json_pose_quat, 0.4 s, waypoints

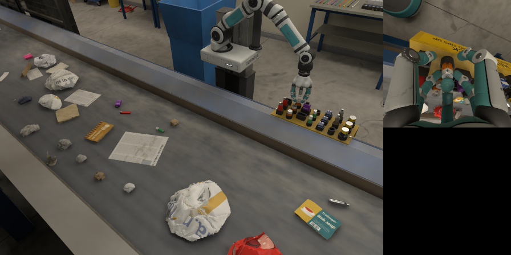R 132 605 191, 16 7 -98, 54 83 15, 43, tips 0 -47 147, 44 -14 147, 12 17 150, 13 -17 93, -18 -7 149. Base. Camera 1474 1055 1189, -53 -53 -66, -65 75 -8
{"arm": {"position": [0.132, 0.605, 0.191], "rotation": [0.069, 0.286, 0.954, 0.058], "gripper": 0.043, "thumb": [0.000, -0.047, 0.147], "index": [0.044, -0.014, 0.147], "middle": [0.012, 0.017, 0.150], "ring": [0.013, -0.017, 0.093], "little": [-0.018, -0.007, 0.149]}, "base": [0.000, 0.000, 0.000]}

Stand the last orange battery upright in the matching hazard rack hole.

{"arm": {"position": [0.132, 0.605, 0.185], "rotation": [0.071, 0.283, 0.954, 0.063], "gripper": 0.041, "middle": [0.010, 0.015, 0.149], "ring": [0.013, -0.017, 0.094], "little": [-0.015, -0.005, 0.148]}}
